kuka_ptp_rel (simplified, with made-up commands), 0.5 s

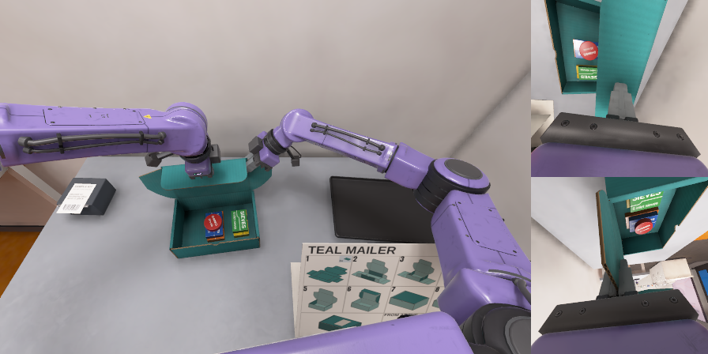R joints 74 35 97 84 -52 -63 -35, 564 -12 201, 3 71 -71, -100 3 0, 7. L joints 124 25 54 106 -63 -68 0, 525 78 258, 30 -2 -95, 95 -3 31, 0. Torso joints 829. Base. Head -9 53. Camera 122 -12 739, 60 -9 -80, -16 -99 0

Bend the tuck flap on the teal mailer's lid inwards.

R: PTP_REL {A1 0.00, A2 -0.08, A3 0.02, A4 -0.10, A5 0.10, A6 -0.11, A7 -0.09}
R: GRIP(0.4)
L: PTP_REL {A1 0.56, A2 0.18, A3 0.27, A4 -0.66, A5 1.69, A6 -0.72, A7 -1.20}
